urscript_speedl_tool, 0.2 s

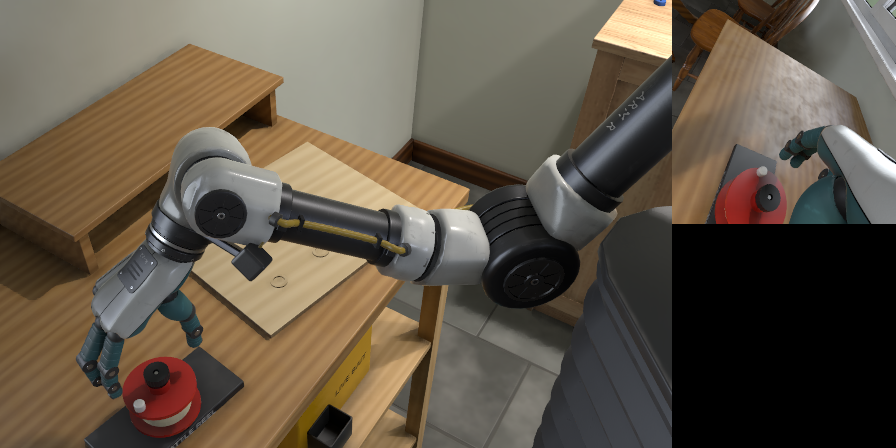R -191 623 459, 0 100 0, -80 0 -60, 81, tips 15 -2 124, 23 94 126, 6 94 125, -10 40 66, -21 40 59. Camera 1548, 0 68 73, 100 -1 0

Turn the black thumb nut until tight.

speedl(in_tool([-0.004, -0.002, 0.010, 0.00, 0.00, 0.00]), a=5)
rq_move(93)
set_thumb([0.001, 0.042, 0.000])
set_index([0.000, -0.040, 0.002])
set_middle([0.000, -0.049, 0.001])
set_ring([0.000, 0.000, 0.000])
set_little([0.000, 0.000, 0.000])
